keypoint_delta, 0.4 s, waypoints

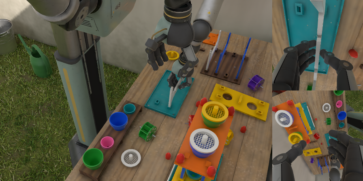R 87 468 533, 0 100 0, -77 0 63, 53, tips 0 -37 145, 23 34 146, 0 34 146, -23 34 146. L 179 875 866, -10 99 6, 89 12 -44, 7, tips 0 14 144, 23 -10 147, 0 -11 147, -23 -11 147. Base. Camera 943, -1 72 69, 100 1 0

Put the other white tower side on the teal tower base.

R500500500503500497496500503t500500500i500500500m500500500r500500500 L511394512517502493484497509t500507500i500490499m500490499r500490499 B500500500
